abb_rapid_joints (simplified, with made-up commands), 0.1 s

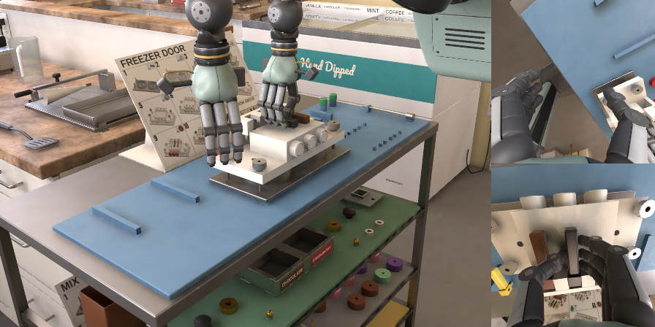R joints 98 13 -112 97 -64 6 84, 497 -5 140, -1 9 -100, 1 100 9, 13, tips 0 -16 144, 23 15 146, 0 14 146, -23 14 146. L joints 121 61 -128 130 -73 5 -60, 403 301 203, 0 0 -100, 82 -58 1, 98, tips 0 59 145, 23 -58 147, 0 -57 147, -23 -58 147. Torso joints 896. Base. Camera -231 930 566, 61 -67 -42, -75 -66 -4
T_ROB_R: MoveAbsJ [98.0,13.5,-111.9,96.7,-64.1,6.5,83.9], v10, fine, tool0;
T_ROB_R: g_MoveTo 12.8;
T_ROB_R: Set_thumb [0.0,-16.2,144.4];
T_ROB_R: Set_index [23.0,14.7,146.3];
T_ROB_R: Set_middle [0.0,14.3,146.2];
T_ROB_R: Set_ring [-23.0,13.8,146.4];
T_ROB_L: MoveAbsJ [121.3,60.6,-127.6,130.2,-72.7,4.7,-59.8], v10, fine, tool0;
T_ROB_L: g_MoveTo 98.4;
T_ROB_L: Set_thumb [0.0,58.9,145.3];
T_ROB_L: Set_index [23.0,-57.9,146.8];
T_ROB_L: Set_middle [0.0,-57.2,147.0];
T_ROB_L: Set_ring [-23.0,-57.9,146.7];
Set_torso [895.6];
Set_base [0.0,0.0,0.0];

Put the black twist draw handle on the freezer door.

T_ROB_R: g_MoveTo 0.2;
T_ROB_R: Set_thumb [0.0,-7.2,141.5];
T_ROB_R: Set_index [23.0,10.8,145.4];
T_ROB_R: Set_middle [0.0,10.4,145.2];
T_ROB_R: Set_ring [-23.0,9.9,145.4];
T_ROB_L: g_MoveTo 99.1;
T_ROB_L: Set_thumb [0.0,59.3,145.2];
T_ROB_L: Set_index [23.0,-57.5,146.7];
T_ROB_L: Set_middle [0.0,-57.6,147.0];
T_ROB_L: Set_ring [-23.0,-57.7,146.5];
